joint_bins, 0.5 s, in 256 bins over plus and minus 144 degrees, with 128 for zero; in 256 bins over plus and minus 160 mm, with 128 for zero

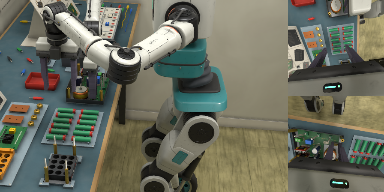R joints 88 -11 -101 82 90 -79 96, 356 131 37, 0 0 -100, 6 100 0, 18. L joints 85 58 -73 105 90 -103 133, 446 298 163, 0 0 -100, -100 6 0, 80. Torso joints 342. Base. Camera 179 1660 984, -1 -85 -53, -100 -1 4

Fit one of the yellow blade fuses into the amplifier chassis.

128 128 128 128 128 128 128 65 128 128 128 128 128 128 128 160 128 128 128 128
